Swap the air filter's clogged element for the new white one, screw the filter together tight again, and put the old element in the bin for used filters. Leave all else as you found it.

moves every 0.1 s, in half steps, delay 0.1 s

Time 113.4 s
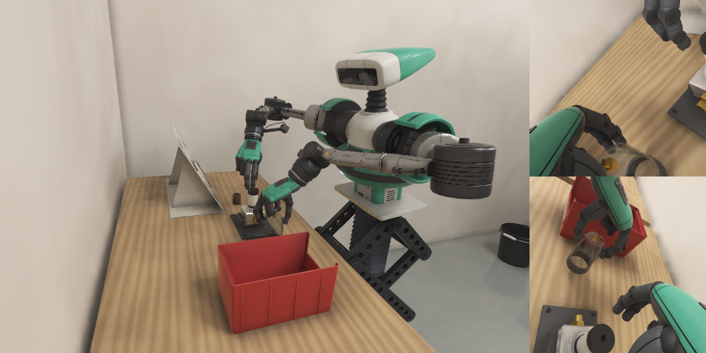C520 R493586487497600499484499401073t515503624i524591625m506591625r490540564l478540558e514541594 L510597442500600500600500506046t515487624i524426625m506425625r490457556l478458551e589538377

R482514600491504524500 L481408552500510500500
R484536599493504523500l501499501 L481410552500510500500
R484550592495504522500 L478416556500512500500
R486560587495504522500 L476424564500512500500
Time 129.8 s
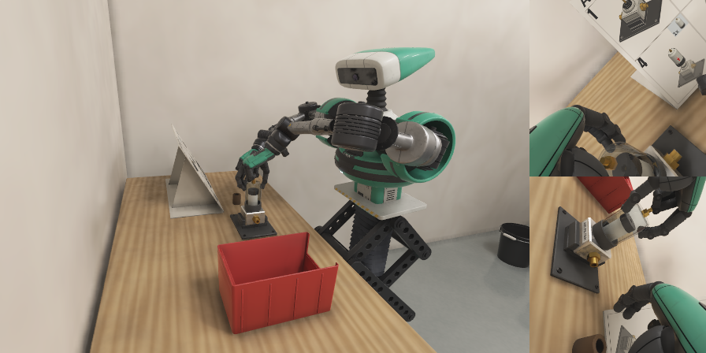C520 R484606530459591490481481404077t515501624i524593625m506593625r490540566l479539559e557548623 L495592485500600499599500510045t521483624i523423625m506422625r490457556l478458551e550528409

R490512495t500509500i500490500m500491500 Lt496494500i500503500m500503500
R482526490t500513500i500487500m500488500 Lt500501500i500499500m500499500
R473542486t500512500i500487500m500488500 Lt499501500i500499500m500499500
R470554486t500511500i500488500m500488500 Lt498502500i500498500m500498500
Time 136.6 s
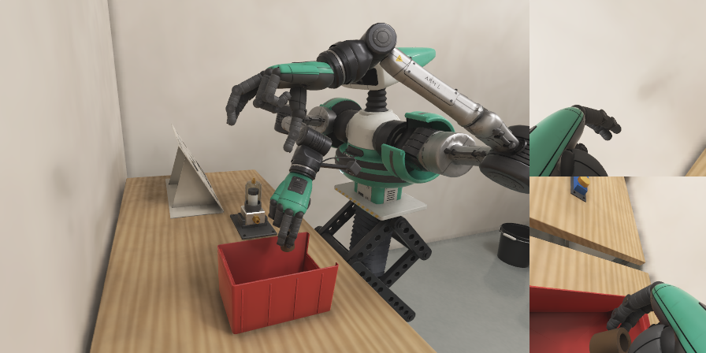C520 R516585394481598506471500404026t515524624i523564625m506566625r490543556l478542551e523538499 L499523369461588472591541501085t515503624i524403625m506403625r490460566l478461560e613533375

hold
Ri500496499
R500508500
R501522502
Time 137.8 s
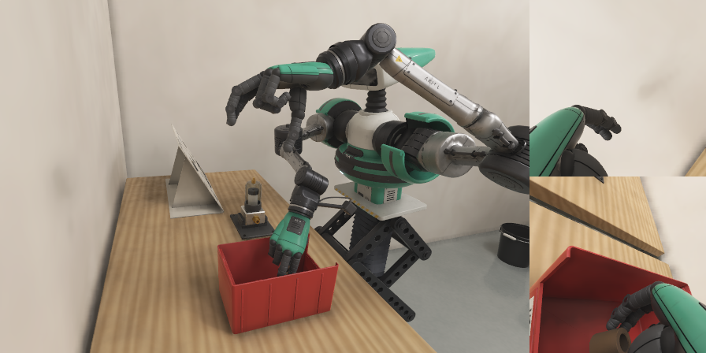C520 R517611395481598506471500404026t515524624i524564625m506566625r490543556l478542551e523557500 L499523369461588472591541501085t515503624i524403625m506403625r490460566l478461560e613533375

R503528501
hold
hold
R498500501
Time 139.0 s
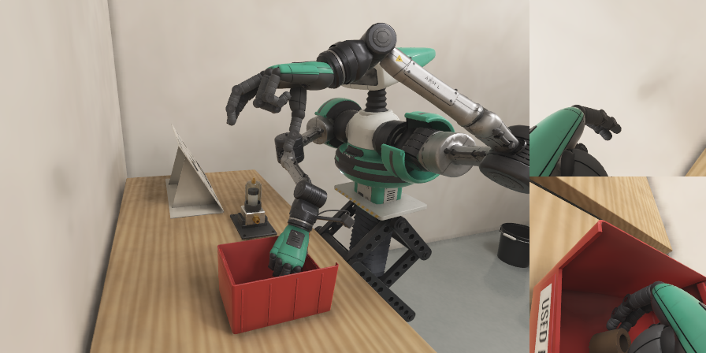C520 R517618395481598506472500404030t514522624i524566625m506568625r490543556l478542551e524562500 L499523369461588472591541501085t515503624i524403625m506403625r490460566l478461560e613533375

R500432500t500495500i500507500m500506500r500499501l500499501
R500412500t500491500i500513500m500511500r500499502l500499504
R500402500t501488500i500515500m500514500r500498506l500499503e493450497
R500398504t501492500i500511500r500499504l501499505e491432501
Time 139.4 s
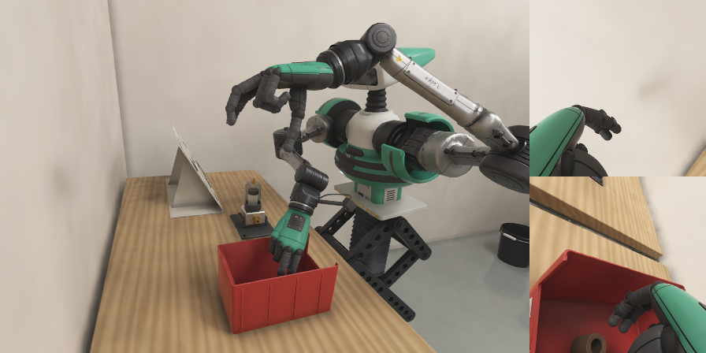C520 R517602395481598506472500404046t514515625i524576625m506576626r490542557l478540553e522555500 L499523369461588472591541501085t515503624i524403625m506403625r490460566l478461560e613533375

R508402524i500506500l501499504e478422518
R517412546r500498503l501499504e468428536
R522426566r500498503e462436552
R525440574r500499503e465438557
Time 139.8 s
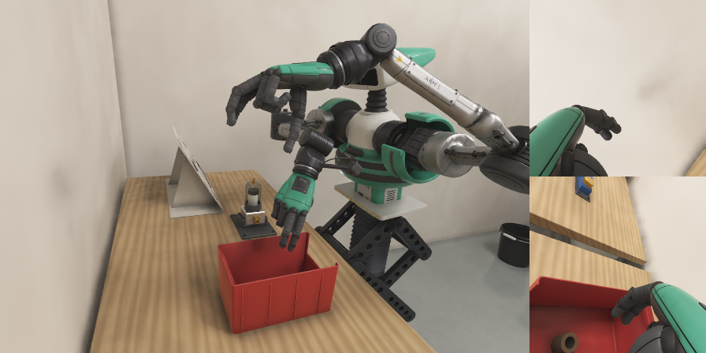C520 R520583401480598505472500404060t515509625i524584625m506584625r490540563l478539558e516539507 L499523369461588472591541501085t515503624i524403625m506403625r490460566l478461560e613533375

R521458565502502499500l500500501e474456549
R516470544r500501501
R509486522r500501501
R503498508r500501501
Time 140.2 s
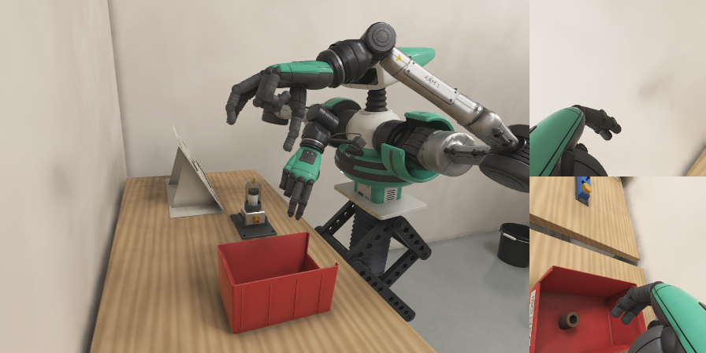C520 R524574413480598505471500404060t515509625i524584625m506584625r490540565l478539559e512533515 L499523370461588472591541501085t515503624i524403625m506403625r490460566l478461560e613533375

hold
Rr500500501
hold
hold
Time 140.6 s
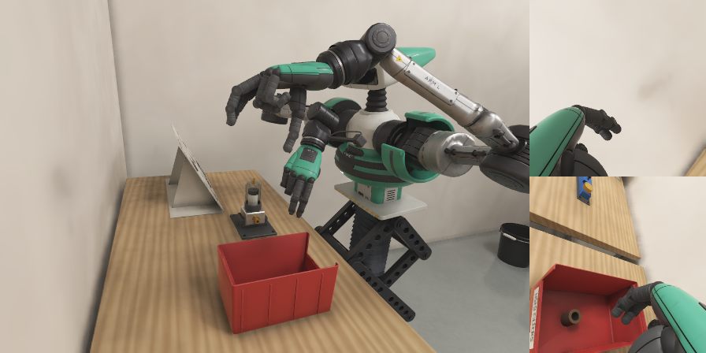C520 R524574413481598506471500404060t515509625i524584625m506584625r490540566l478539560e512533515 L499523369461588472591541501085t515503624i524403625m506403625r490460566l478461560e613533375

hold
hold
hold
hold
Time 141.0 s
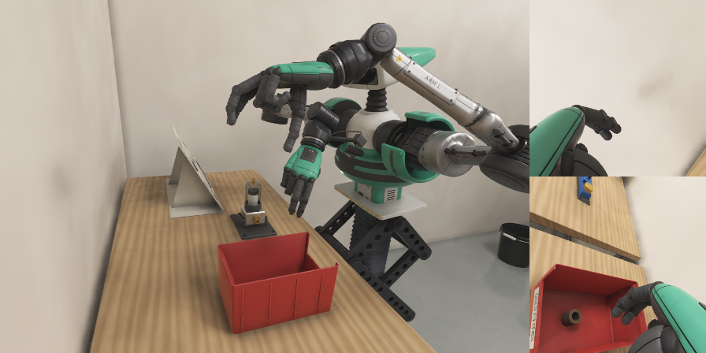C520 R524574413481598506471500404060t515509625i524584625m506584625r490540566l478539560e512533515 L499523369461588472591541501085t515503624i524403625m506403625r490460566l478461560e613533375

hold
hold
hold
hold
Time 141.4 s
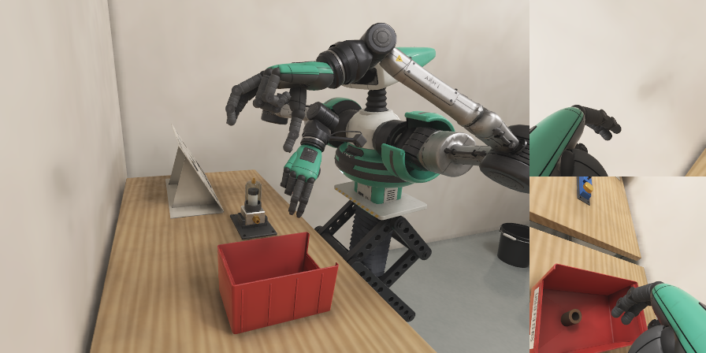C520 R524574413481598506471500404060t515509625i524584625m506584625r490540566l478539560e512533515 L499523369461588472591541501085t515503624i524403625m506403625r490460566l478461560e613533375

done
